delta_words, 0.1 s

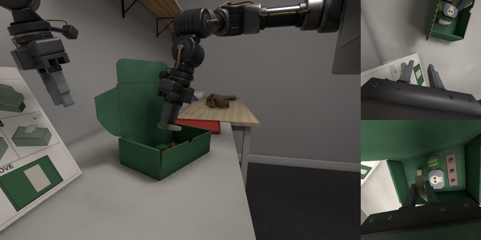R -37 139 558, -28 96 -7, 57 23 79, 23. L -259 57 435, 19 96 19, 79 -3 -62, 36. Base. Camera 1052, 0 22 97, 100 -1 0

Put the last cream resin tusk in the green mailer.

R left 34 near 41 tipnear 1 cw 1 tipleft 1 close 6 L right 0 B500500500
